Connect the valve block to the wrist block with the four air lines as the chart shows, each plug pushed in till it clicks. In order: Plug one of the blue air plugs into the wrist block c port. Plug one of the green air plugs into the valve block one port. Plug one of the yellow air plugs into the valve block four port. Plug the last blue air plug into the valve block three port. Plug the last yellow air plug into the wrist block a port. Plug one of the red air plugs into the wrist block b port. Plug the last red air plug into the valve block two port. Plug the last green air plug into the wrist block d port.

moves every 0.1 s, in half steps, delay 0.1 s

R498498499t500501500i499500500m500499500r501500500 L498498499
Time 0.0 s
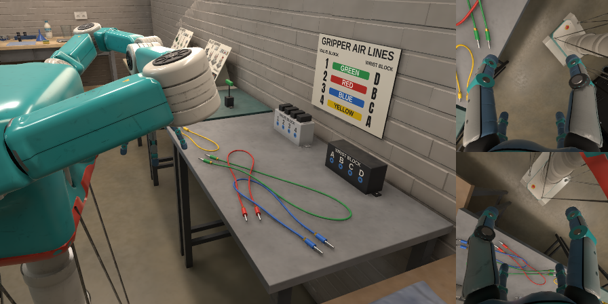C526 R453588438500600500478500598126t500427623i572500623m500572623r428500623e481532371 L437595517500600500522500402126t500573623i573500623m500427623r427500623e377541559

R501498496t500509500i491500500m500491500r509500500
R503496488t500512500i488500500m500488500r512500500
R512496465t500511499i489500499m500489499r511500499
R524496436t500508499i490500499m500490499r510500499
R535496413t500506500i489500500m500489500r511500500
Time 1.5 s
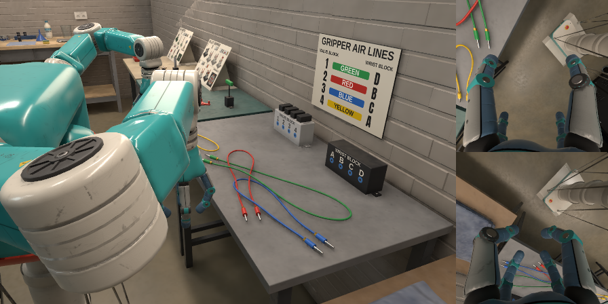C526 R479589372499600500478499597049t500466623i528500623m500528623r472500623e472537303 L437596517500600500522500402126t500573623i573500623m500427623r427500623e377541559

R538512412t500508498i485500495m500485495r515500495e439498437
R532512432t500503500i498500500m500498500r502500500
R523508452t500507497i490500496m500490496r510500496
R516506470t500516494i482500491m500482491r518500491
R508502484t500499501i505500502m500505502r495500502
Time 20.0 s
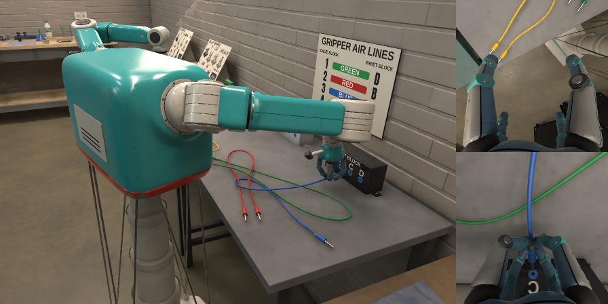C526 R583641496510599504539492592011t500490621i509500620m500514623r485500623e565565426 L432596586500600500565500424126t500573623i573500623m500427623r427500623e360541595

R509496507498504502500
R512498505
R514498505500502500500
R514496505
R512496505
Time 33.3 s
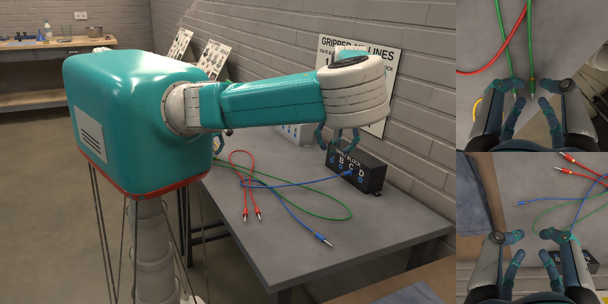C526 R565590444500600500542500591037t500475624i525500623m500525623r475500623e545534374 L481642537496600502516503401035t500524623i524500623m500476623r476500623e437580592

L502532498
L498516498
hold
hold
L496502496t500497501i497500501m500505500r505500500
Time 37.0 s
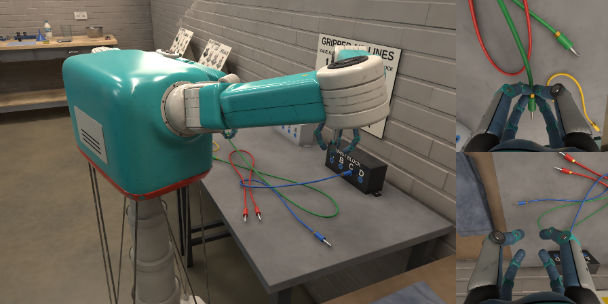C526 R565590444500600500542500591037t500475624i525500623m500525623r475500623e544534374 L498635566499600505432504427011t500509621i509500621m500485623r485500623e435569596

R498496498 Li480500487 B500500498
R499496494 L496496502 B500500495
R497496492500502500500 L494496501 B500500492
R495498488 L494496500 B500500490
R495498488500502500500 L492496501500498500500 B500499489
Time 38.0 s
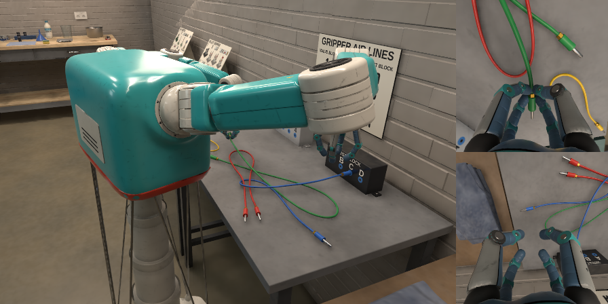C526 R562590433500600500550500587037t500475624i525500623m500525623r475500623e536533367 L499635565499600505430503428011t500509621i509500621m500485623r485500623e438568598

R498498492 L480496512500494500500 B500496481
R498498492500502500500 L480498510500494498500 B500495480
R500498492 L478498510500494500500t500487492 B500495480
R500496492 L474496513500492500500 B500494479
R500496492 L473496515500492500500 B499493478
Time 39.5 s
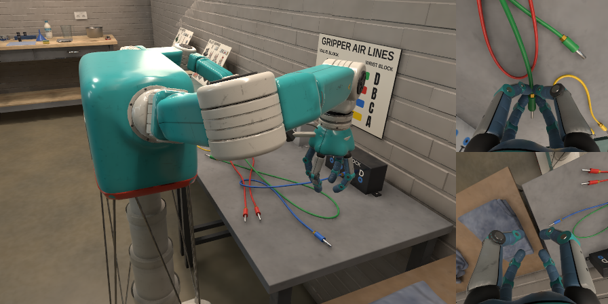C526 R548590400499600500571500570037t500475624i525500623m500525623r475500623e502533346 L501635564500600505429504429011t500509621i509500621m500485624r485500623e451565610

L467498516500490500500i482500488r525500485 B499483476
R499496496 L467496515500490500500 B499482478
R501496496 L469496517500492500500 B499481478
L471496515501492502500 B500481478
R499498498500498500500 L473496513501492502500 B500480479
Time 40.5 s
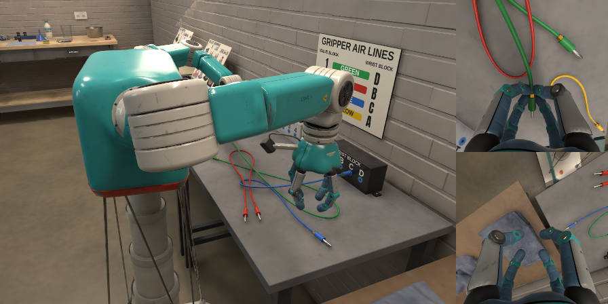C526 R537590385499600500580501560037t500475624i525500623m500525623r475500623e482534339 L499635564499600505430504428011t500509621i509500621m500485624r485500623e456563616

L480496510500494500500 B502476487
R503498503 L482498508500494500500 B502475491
R504498505499498498500 L482498508 B503475490
L485496506500498500500 B503475491
R501498502500498500500 L489496505500496500500 B503474495
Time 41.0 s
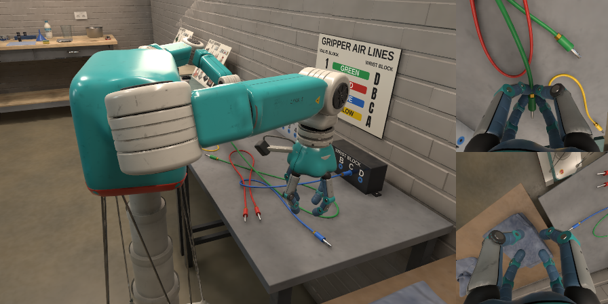C526 R535590382500600500582500558037t500475624i525500623m500525623r475500623e477534337 L498635565499600506431504428011t500509621i509500621m500485624r485500623e457561618

R502498504 L488498503 B504474495
R504498505 L492498501500498500500
R504496505500498500500 L493498503
R504496505 L491496504500498500500
hold
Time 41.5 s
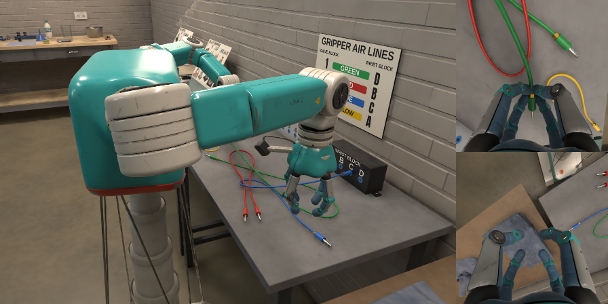C526 R535590382499600500581501558037t500475624i525500623m500525623r475500623e478534337 L497635565499600506431504427011t500509621i509500621m500485624r485500623e457560618

R501498502
L498498501
R498496501
R498496501
hold
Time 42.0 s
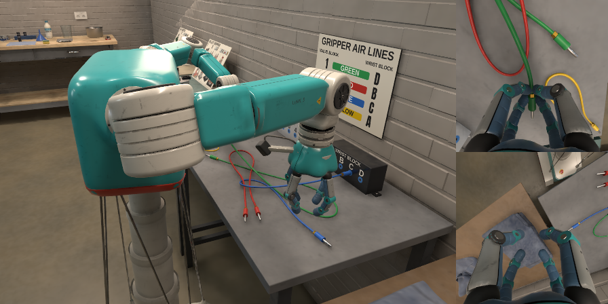C526 R535590383499600500581501558037t500475624i525500623m500525623r475500623e478535338 L496635566499600506432504427011t500509621i509500621m500485624r485500623e456560619

hold
B500500500 E504500
E523500
E552500
R504498505500498500500 L496498502 E586500
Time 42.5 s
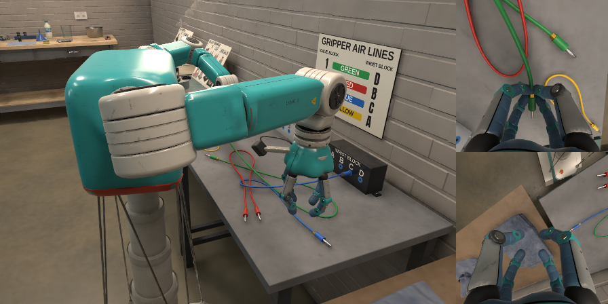C526 R533590381499600500582500557036t500475624i525500623m500525623r475500623e476535337 L496635565500600506431504428011t500509621i509500621m500485624r485500623e456560618

L499500504500498500500 E615500
E634500
R491494495 L496494496500500500500 E641500
R490496496 L498496496500502500500 E635500
R496500497500502500500 L504498499 E617500
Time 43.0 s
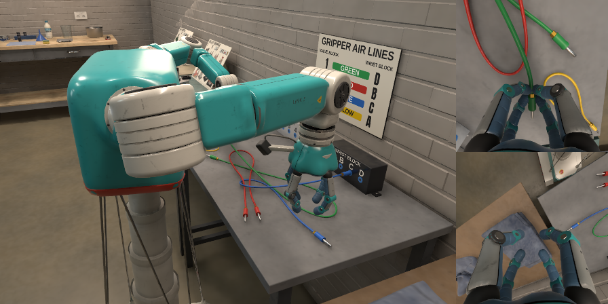C526 R535590383499600500581501559036t500475624i525500623m500525623r475500623e479535338 L496635566499600506432504427011t500509621i509500621m500485624r485500623e456560619

E588500
E553500
hold
hold
hold
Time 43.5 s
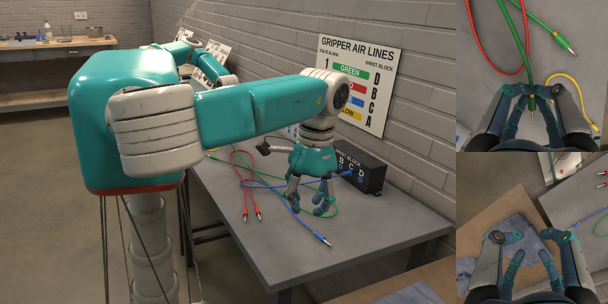C526 R535590383499600500581501558036t500475624i525500623m500525623r475500623e479535338 L496635566499600506432504427011t500509621i509500621m500485624r485500623e456560619

hold
hold
hold
hold
hold
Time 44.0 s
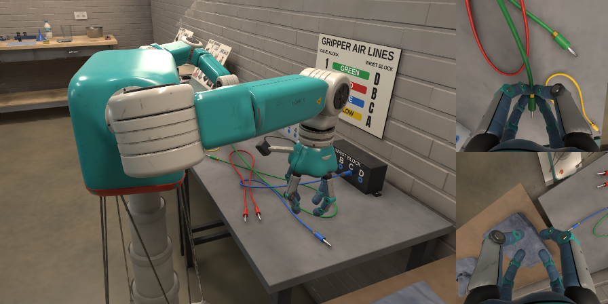C526 R535590383499600500581501558036t500475624i525500623m500525623r475500623e479535338 L496635566499600506432504427011t500509621i509500621m500485624r485500623e456560619

L500494500500502500500
L502492504500506500500
L508494522500520500500
L519496540500536500500
L529498561500552500500
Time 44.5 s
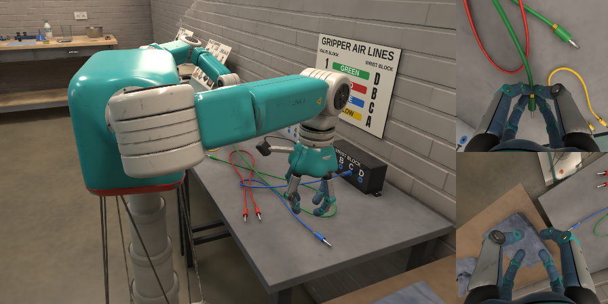C526 R535590383499600500581501558036t500475624i525500623m500525623r475500623e479535338 L498634569500600506424504435011t500509621i509500621m500485624r485500623e455559619

L538496575501564498500
L543496579501570498500
L548498578501572498500
L563506585502572497500
L577512590504570498500
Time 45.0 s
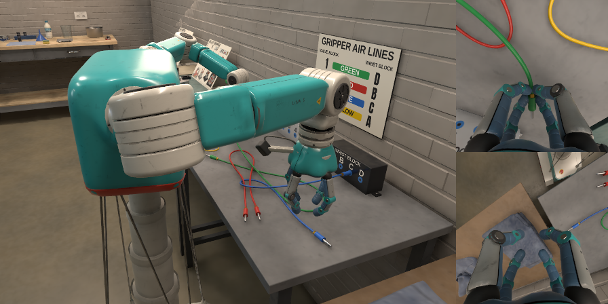C526 R535590383499600500581501558036t500475624i525500623m500525623r475500623e479535338 L511635589504600505401505490011t500510621i509500621m500485624r485500623e450556621

L581516588504564498500i481500487m500527483r527500483
L577516580502556497500t500484490i478500485m500530480r529500481e540516488
L563514559502538497500t500482488i476500482m500532477r532500478e539518485
L550508536502520497500t500482487i475500480m500533475r533500476
L528504519i475500481m500533476r532500477
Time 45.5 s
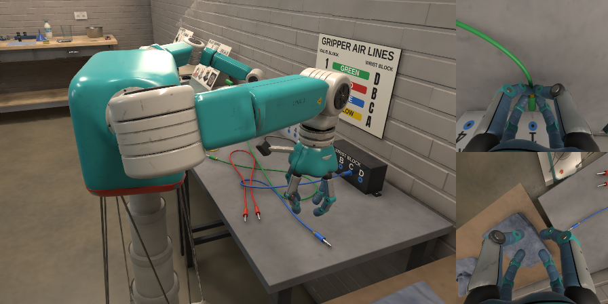C526 R535590383499600500581501558036t500475624i525500623m500525623r475500623e479535338 L531640609508600504407506537011t500509621i509500620m500485623r486500623e458561618

L512500507501502498500i476500482
hold
L500496500i475500481
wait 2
L500496500
L503496502500502500500
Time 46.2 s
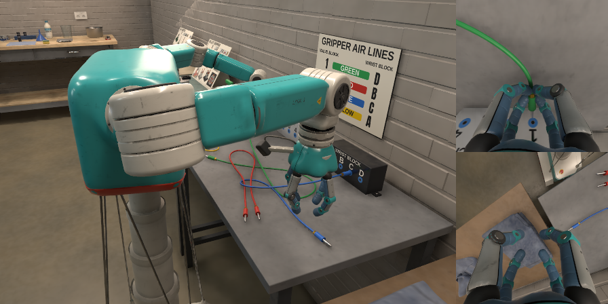C526 R535590383499600500581501558036t500475624i525500623m500525623r475500623e479534338 L534641611509599504408507539011t500509621i508500620m500485623r486500623e462563616

L506496505
L509498507498502499500
L513500510
L515500509500502500500
L517498508
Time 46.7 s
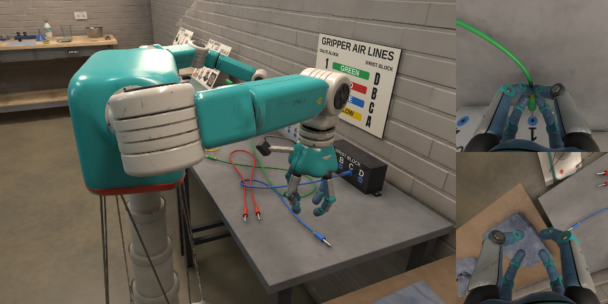C526 R535590383499600500581501558036t500475624i525500623m500525623r475500623e479534338 L537641613510599503409508540011t500509621i508500620m500485623r486500623e463564616

L515496507500502500500
L512496507
L512496507
L514496505
L514496505
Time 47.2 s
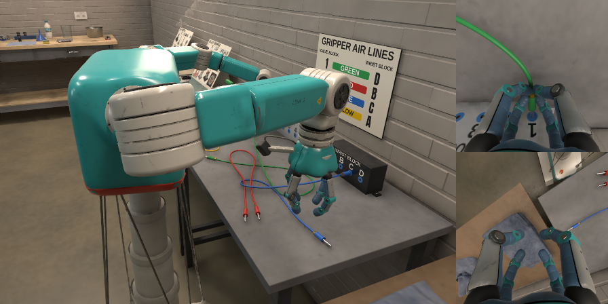C526 R535590383499600500581501558036t500475624i525500623m500525623r475500623e479534338 L541641615510599503409507541011t500509621i508500620m500485623r486500623e467566613

L514496505
L517494508
L518494506
L519494508
L523494510
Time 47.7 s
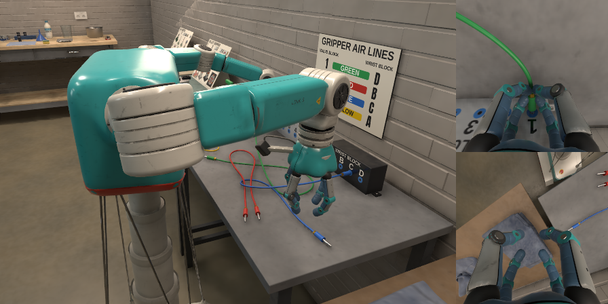C526 R535590382499600500581501558036t500475624i525500623m500525623r475500623e479534338 L544641616509600503409507541011t500509621i508500620m500485623r486500623e470567611

L526494512
L525494510
L524494511
L524494511
L524494511
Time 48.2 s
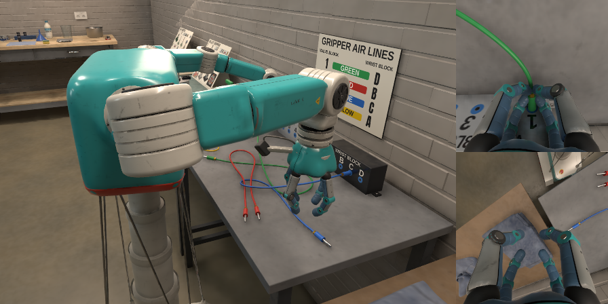C526 R534590382500600500581500558036t500475624i525500623m500525623r475500623e479534338 L547641617508600503409506542011t500509621i509500620m500485623r486500623e474568609

hold
L524494511
hold
L523494510
L515494507
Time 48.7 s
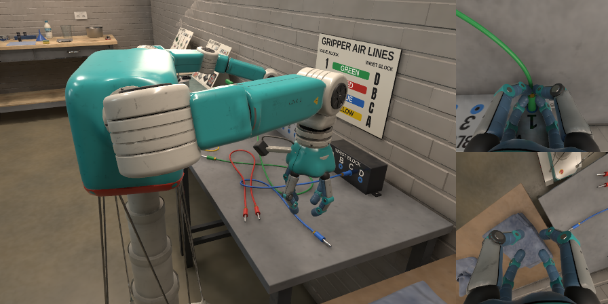C526 R534590382500600500581500558036t500475624i525500623m500525623r475500623e479534338 L547641617507600503409506542011t500509621i509500620m500485623r486500623e474569608

L506496502
L497496498
L489496494
L488496493
hold
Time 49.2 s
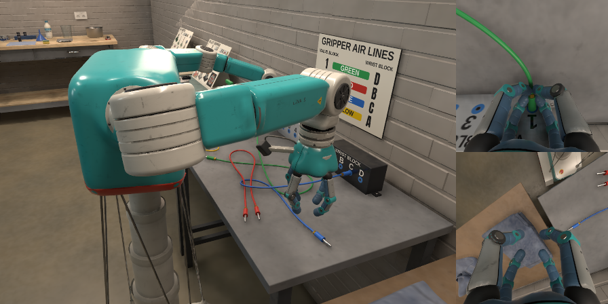C526 R535590383499600500581501558036t500475624i525500623m500525623r475500623e479534338 L546641617510599504409508541011t500509621i508500620m500485623r486500623e471567611

hold
L486496495t500482488i476500482
L485498493t500490492i484500489m500524484r523500484
L482498494t500504499i502500499m500506495r505500495
L481496492t500514502i515500503m500492500r492500500
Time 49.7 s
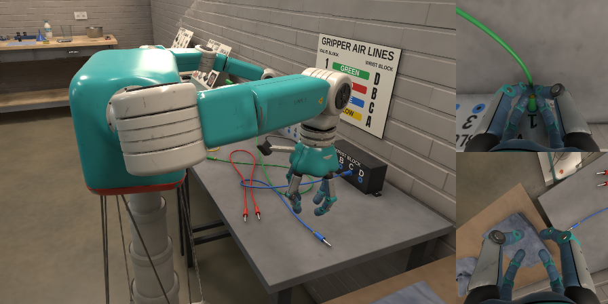C526 R536590383499600500581501558036t500475624i525500623m500525623r475500623e479534338 L546641616510599504409508541011t500509621i508500620m500485623r485500623e470567611

L476486492t500516502i517500503m500490500r490500500
L472474494t500514502i518500503m500489500r491500500
L474462495500498500500t500505500m500494500r495500500
L469454491499494502500i503500500m500498500r499500500
L447452489499482502500t500498500i499500500
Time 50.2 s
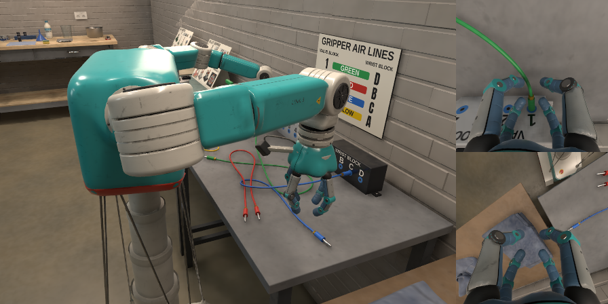C526 R535590383499600500581501558036t500475624i525500623m500525623r475500623e479534338 L541637615510599504409507541038t500527623i526500623m500475623r474500623e466564614

L423456491500468503500i497500500
L404470496500452503500i498500500
L394484499499442502500
L387492498498438503500
L384496499498436503500
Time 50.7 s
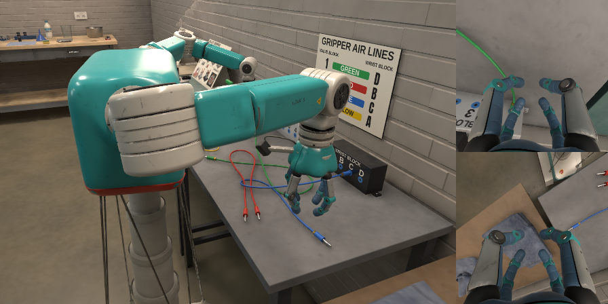C526 R535590383499600500581501558036t500475624i525500623m500525623r475500623e479534338 L519628614507600507400506507037t500525623i525500623m500475623r475500623e447554621

L384498499499436502500
L383498500497436500500
L383498500496436502500
L383496500496436502500
L383496498497436500500
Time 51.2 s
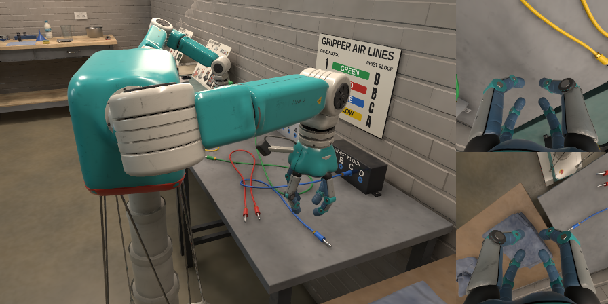C526 R535590383499600500581501558036t500475624i525500623m500525623r475500623e479534338 L487628614501600507414504449037t500525623i525500623m500475623r475500623e423542622

L384496496499436502500e423446465
L387498498499438502500
L394502499497440500500
L403504501497446500500
L419502503498454499500
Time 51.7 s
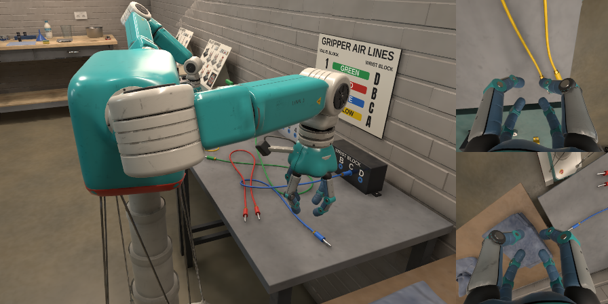C526 R535590383499600500581501558036t500475624i525500623m500525623r475500623e479535338 L456628614497600504458503409037t500525623i525500623m500475623r475500623e403527612

L439500503498466499500
L458498502500476500500
L476498502500486500500
L488498499
L496498499
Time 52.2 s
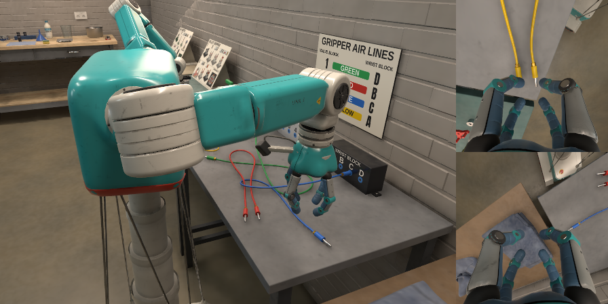C526 R535590383499600500581501558036t500475624i525500623m500525623r475500623e479535338 L441629615497600503487502401037t500525623i525500623m500475623r475500623e397520605

hold
hold
Re500488500 L502506497500496500500e513500515
L506516489500492500500
L509534482500488500500
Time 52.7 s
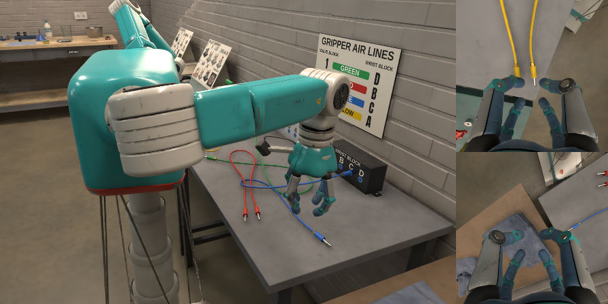C526 R535590382499600500582501558036t500475624i525500623m500525623r475500623e479534338 L441630614497600503488502401037t500525623i525500623m500475623r475500623e398520606

L512550479500486500500
L509558482500488500500
L506562489500492500500
L502550494
L501532498
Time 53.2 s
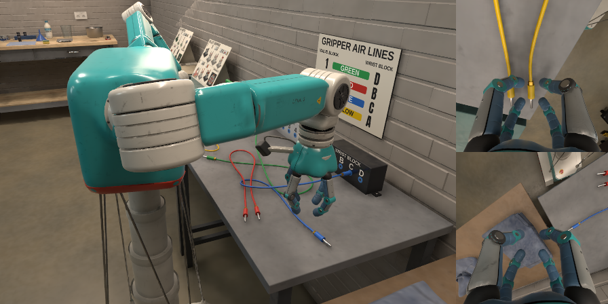C526 R535590383499600500581501558036t500475624i525500623m500525623r475500623e479533338 L443644610496600502498502400037t500525623i525500623m500475623r475500623e407529615

L500514500
L498504499
hold
hold
hold
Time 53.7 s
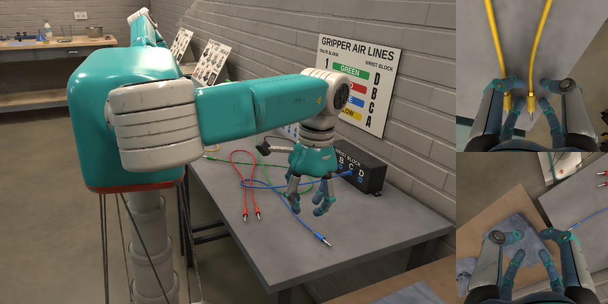C526 R535590382499600500581501558036t500475624i525500623m500525623r475500623e479533338 L444649609497600502499502400036t500524623i525500623m500475623r475500623e410533618

Lt500492500i493500500m500508500r508500500
Lt500489500i489500500m500511500r511500500
Lt500488500i489500500m500512500r512500500
Lt500495498i492500497m500508497r508500497
Lt500485490i478500485m500524484r524500484
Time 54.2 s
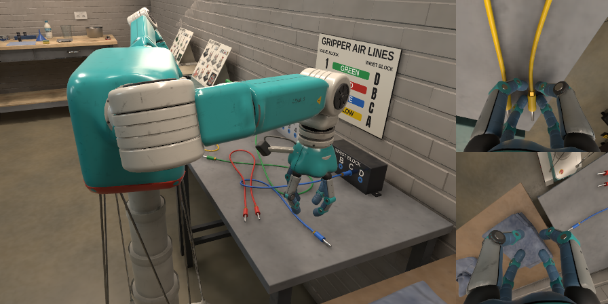C526 R535590382499600500581501558036t500475624i525500623m500525623r475500623e479533338 L443649609497600502499502400019t500515623i516500623m500482624r483500624e410533618

Lt500474480i465500470m500539467r539500467
Lt500473479i464500468m500541464r541500463
Lt500477484i468500474m500538469r538500469
L500496500t500481488i474500481m500533476r532500476
L500490500t500482488i475500482m500532477r531500477
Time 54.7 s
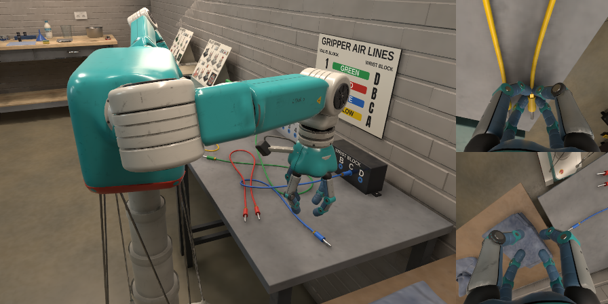C526 R535590383499600500581501558036t500475624i525500623m500525623r475500623e479533338 L443649609497600502499502400011t500509620i510500619m500485622r486500622e410533618

L500480500r532500477
L502466501i474500481
L505452504
L518444509
L539446515
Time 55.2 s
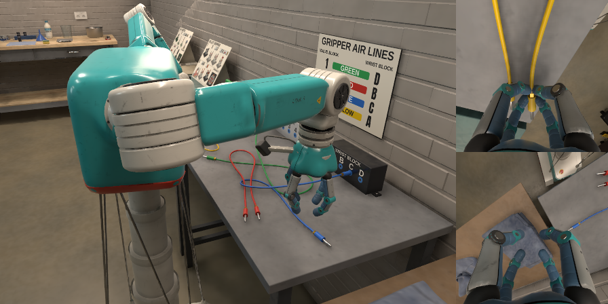C526 R535590383499600500581501558036t500475624i525500623m500525623r475500623e479533338 L444643610497600502499502400011t500509621i510500620m500485622r486500622e407529615

L563462526
L584480535
L596492539
L600496537
L604496525502500501500
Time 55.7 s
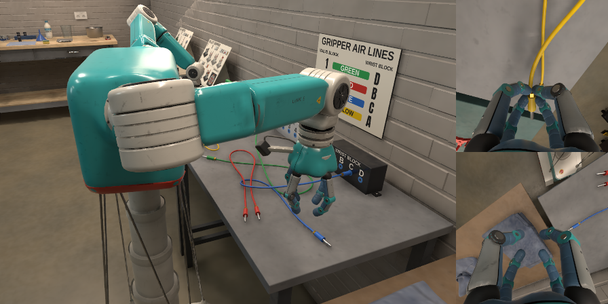C526 R535590383499600500581501558036t500475624i525500623m500525623r475500623e479533338 L463635617496600502499502400011t500509620i510500620m500485622r486500622e411532618

L610496515
L618496501503510500500
L623498484503522500500e597550509
L623500472503536500500
L620498466503552500500
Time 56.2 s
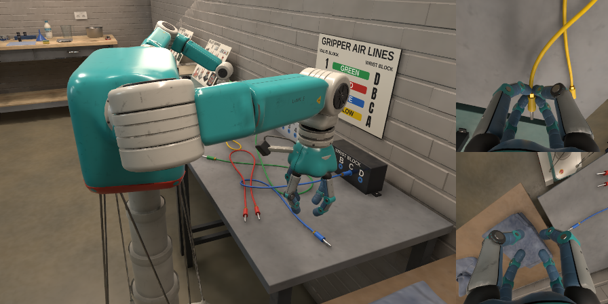C526 R535590383499600500581501558036t500475624i525500623m500525623r475500623e479533338 L494635619496600503491503400011t500509620i510500620m500485622r486500622e433547623

L600498456502566501500
L579496444502574501500
L557494433501576498500i474500480m500533476r532500476
L542494426501576498500t500480486i473500479m500534475r533500474
L533498425501576498500e542506485
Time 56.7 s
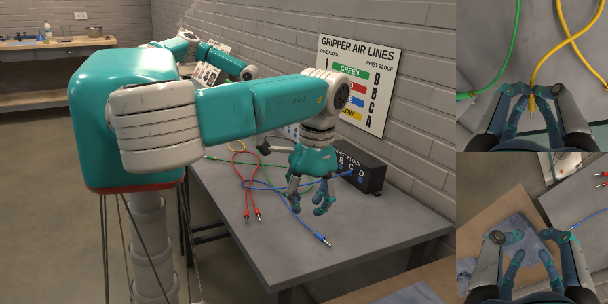C526 R535590383499600500582501558036t500475624i525500623m500525623r475500623e479534338 L520635605498600507435504424011t500509621i509500620m500485622r486500622e455556619

L530498425501576498500t500478483i470500474m500537470r536500469
L529498426501576498500t500475480i468500470m500539465r539500465
L531498428501576498500t500474479i466500468m500540463r540500462
L540498435501574498500i467500468
L553502445501572498500
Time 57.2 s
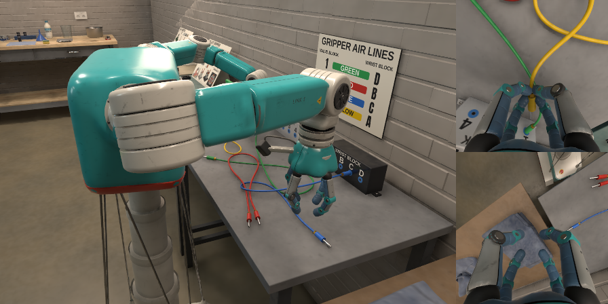C526 R535590383499600500581501558036t500475624i525500623m500525623r475500623e479533338 L529635585505600507401506488010t500509621i509500620m500485622r486500622e466559614

L561512464500560500500t500475480i468500470m500539465r539500464
L562518482500546500500t500480486i474500479m500534474r534500474
L557518499500530497500t500482487i476500482m500532477r532500477e538514471
L549514508500516497500
L533508510
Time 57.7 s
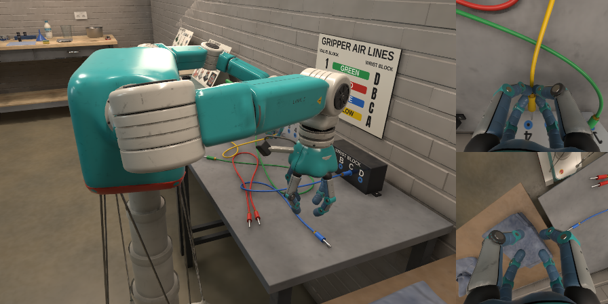C526 R535590383499600500581501558036t500475624i525500623m500525623r475500623e479534338 L545640576508600504407506537011t500510621i509500620m500485622r486500623e479564605

L517500508
L506498505
L502496501
Lt500482487m500531477
hold
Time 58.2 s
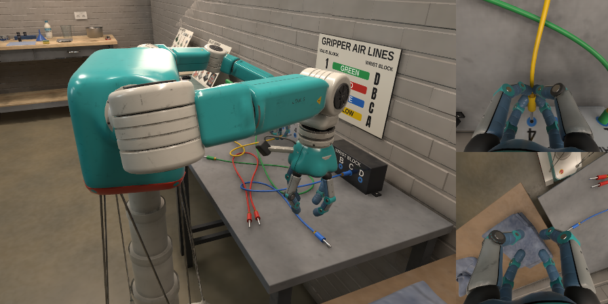C526 R535590383499600500582501558036t500475624i525500623m500525623r475500623e479534338 L550641578509600504408507539011t500510621i509500620m500485622r486500623e482565603

Lr532500477
L500496503
L503498502499500502500
L506498502499502504500
L508498503499502504500
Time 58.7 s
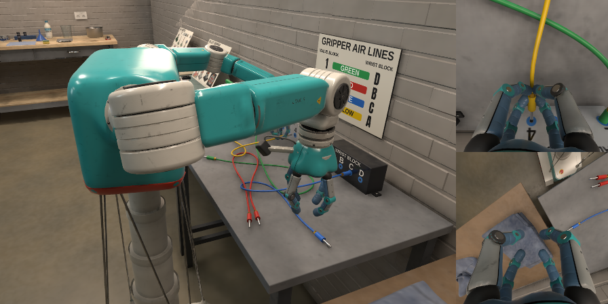C526 R535590383499600500581501558036t500475624i525500623m500525623r475500623e479534338 L551641578508600503408506539011t500510621i509500620m500485622r486500623e482566602

L510498503498502503500
L512498504498500503500
L512498504
L512496504
L512496507
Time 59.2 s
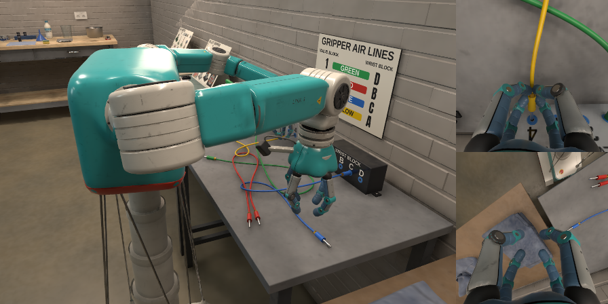C526 R535590383499600500581501558036t500475624i525500623m500525623r475500623e479534338 L554642579505600502408504540011t500510621i509500620m500485622r486500623e485567599

L512496507
L514496505
L514494505
L515494507t500480486i474500480m500533475r533500474
L519494508t500477483i471500475m500536470r536500469
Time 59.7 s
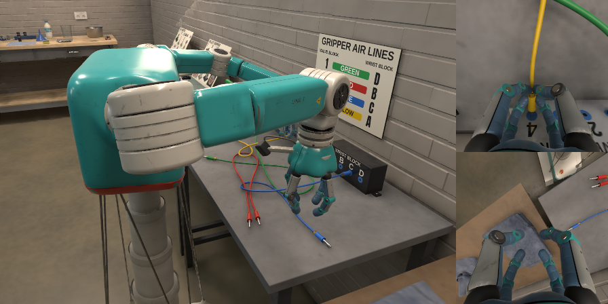C526 R535590382499600500581501558036t500475624i525500623m500525623r475500623e479534338 L557641581505600502408504540011t500510621i509500620m500485622r486500623e487568597

L519494508t500475480i468500471m500539466r539500465
L521492509t500474479i467500469m500540464r540500463
L524494511m500539464
L526494512502500494500
L524494511i468500470r539500464
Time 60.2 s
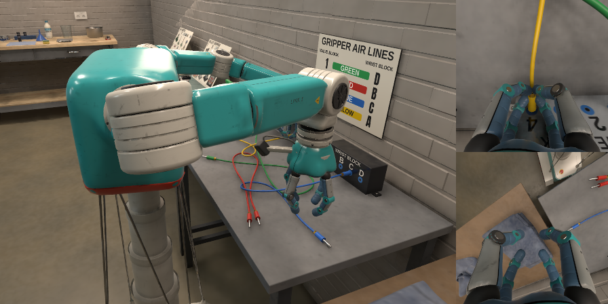C526 R535590382499600500581501558036t500475624i525500623m500525623r475500623e479534338 L560641582504600502408503540010t500510621i509500620m500486622r486500622e490569594

L524494511m500539465
L526494512t500475480
L524494511501502496500
hold
hold
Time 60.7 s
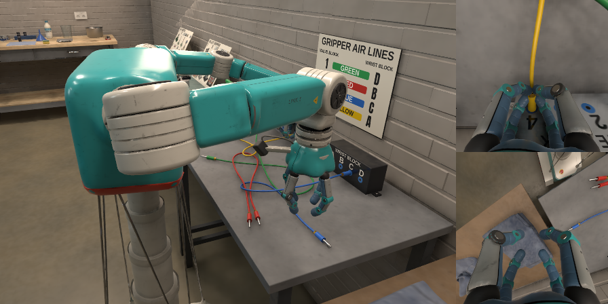C526 R534590382500600500581500558036t500475624i525500623m500525623r475500623e479534338 L561642582506600503408504540010t500510621i509500620m500486622r486500622e490569593

L514492508
L505492504
L494494501
L485494496
L484494495i468500471
